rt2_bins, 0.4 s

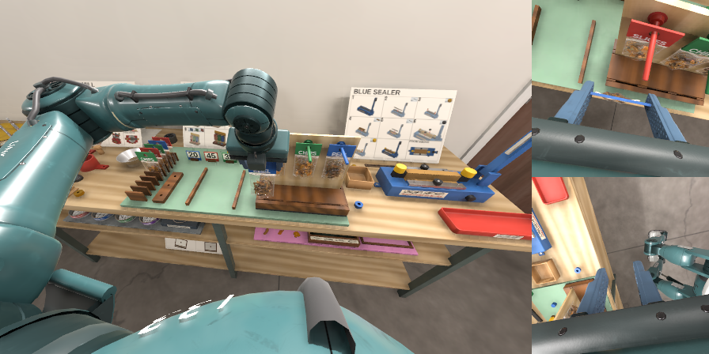R 366 -342 332, -1 0 -100, -99 -14 1, 35. L 436 111 222, 49 8 -87, 14 -99 0, 69. Base. Head 14 42. Camera 111 20 485, 72 18 -67, 24 -97 0

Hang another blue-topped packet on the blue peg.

0 128 128 128 128 128 128 174 137 54 128 128 128 128 113 128 128 128 128 128
